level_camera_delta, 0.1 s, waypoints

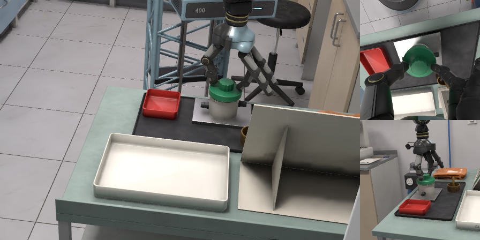R 196 798 1482, -1 100 0, 94 1 -34, 53, tips 0 -40 176, 30 125 157, 0 37 178, -30 124 157. Camera 920, 4 54 84, 100 -8 0

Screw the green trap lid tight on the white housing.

R500500500500474500499t500500500i500499501m500500500r500500500
